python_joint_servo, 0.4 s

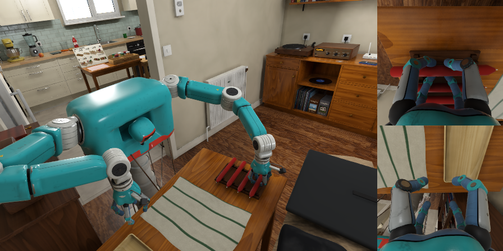R joints 92 72 -88 130 -85 75 27, 354 -238 170, 0 0 -100, -66 -75 0, 63, tips 0 -38 123, 38 0 123, 0 38 123, -38 0 123. L joints 74 42 -82 63 -90 72 -4, 573 263 28, 0 0 -100, 77 -64 0, 25, tips 0 19 122, 19 0 121, 0 -19 122, -20 0 121. Torso joints 394. Base. Camera 837 -406 758, -61 60 -51, 74 67 -10
right.servo_j([1.598, 1.250, -1.536, 2.276, -1.491, 1.304, 0.475])
right.gripper.move(0.063)
right.move_thumb(0.000, -0.038, 0.123)
right.move_index(0.038, 0.000, 0.123)
right.move_middle(0.000, 0.038, 0.123)
right.move_ring(-0.038, 0.000, 0.123)
left.servo_j([1.298, 0.727, -1.437, 1.091, -1.577, 1.259, -0.078])
left.gripper.move(0.025)
left.move_thumb(0.000, 0.019, 0.122)
left.move_index(0.019, 0.000, 0.121)
left.move_middle(0.000, -0.019, 0.122)
left.move_ring(-0.020, 0.000, 0.121)
torso.move(0.394)
base.move(0.000, 0.000, 0.000)

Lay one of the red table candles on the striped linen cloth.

right.servo_j([1.597, 1.251, -1.536, 2.276, -1.493, 1.303, 0.476])
right.move_thumb(0.000, -0.039, 0.123)
right.move_index(0.038, 0.000, 0.124)
right.move_middle(0.000, 0.038, 0.124)
right.move_ring(-0.038, 0.000, 0.124)
left.servo_j([1.327, 0.752, -1.427, 1.122, -1.563, 1.292, -0.068])
left.gripper.move(0.011)
left.move_thumb(0.000, 0.009, 0.117)
left.move_index(0.005, 0.000, 0.114)
left.move_middle(0.000, -0.004, 0.114)
left.move_ring(-0.003, 0.000, 0.114)
